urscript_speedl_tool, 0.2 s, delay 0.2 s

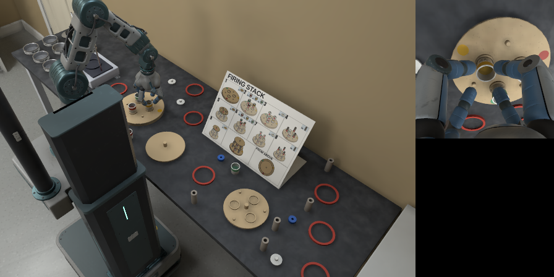R -265 1064 1210, -10 99 7, -90 -12 42, 45, tips 0 -32 158, 32 0 158, 0 32 158, -33 0 158. Base. Camera 1907, 0 74 67, 100 0 0

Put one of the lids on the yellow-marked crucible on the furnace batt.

speedl(in_tool([-0.095, -0.147, -0.026, 0.08, -0.02, 0.59]), a=5)
rq_move(183)
set_thumb([0.000, 0.000, 0.000])
set_index([0.000, 0.000, 0.000])
set_middle([0.000, 0.000, 0.000])
set_ring([0.000, 0.000, 0.000])
set_base([0.000, 0.000, 0.00])
